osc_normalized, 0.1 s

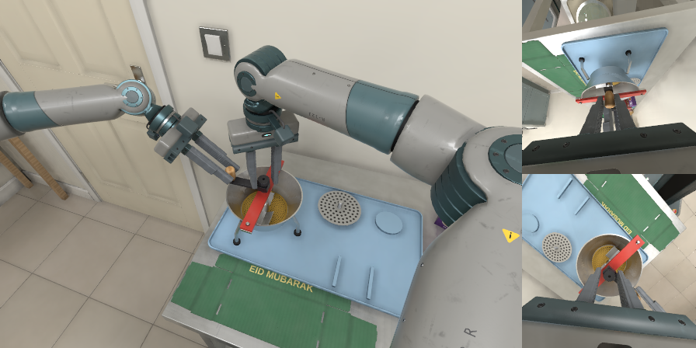R 618 -28 185, 1 0 -100, -57 82 0, 38. L 617 57 179, -1 -78 -62, 100 -1 0, 26. Base. Camera 223 -172 666, 63 24 -74, 34 -94 -2

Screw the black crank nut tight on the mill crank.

[0.000, -0.003, 0.002, -0.006, 0.001, 0.332, 0.40, 0.000, 0.000, 0.000, 0.000, 0.000, 0.000, 0.59, 0.000, 0.000, 0.000]
